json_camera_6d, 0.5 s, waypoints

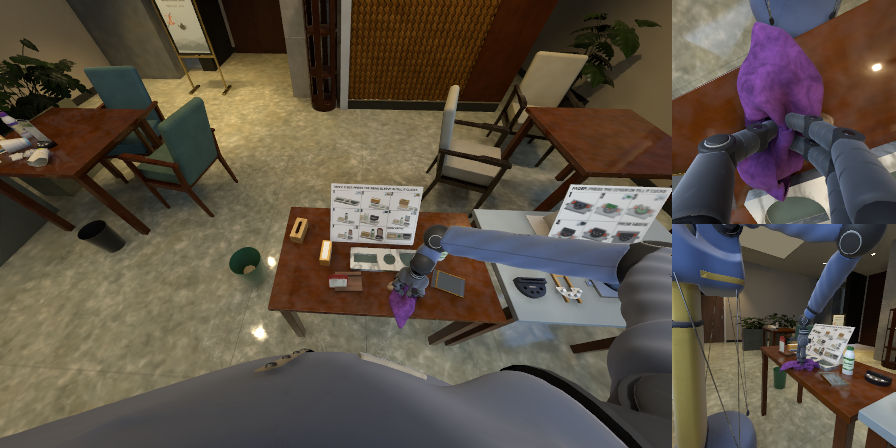R 300 287 968, 1 61 79, -86 -40 32, 8, tips 0 -19 177, 15 10 174, -15 14 175. Base. Camera 1742, -1 -60 -80
{"arm": {"position": [0.300, 0.287, 0.968], "rotation": [-0.510, 0.687, -0.518, -0.860, -0.398, 0.320], "gripper": 0.008, "thumb": [0.000, -0.019, 0.177], "index": [0.015, 0.010, 0.174], "middle": [-0.015, 0.014, 0.175]}, "base": [0.000, 0.000, 0.000]}

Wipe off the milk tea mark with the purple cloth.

{"arm": {"position": [0.240, 0.281, 0.979], "rotation": [-0.511, 0.685, -0.518, -0.859, -0.399, 0.319], "gripper": 0.000, "thumb": [0.000, 0.000, 0.170], "index": [0.015, -0.002, 0.169], "middle": [-0.015, 0.000, 0.170]}, "base": [0.000, 0.000, -0.001]}
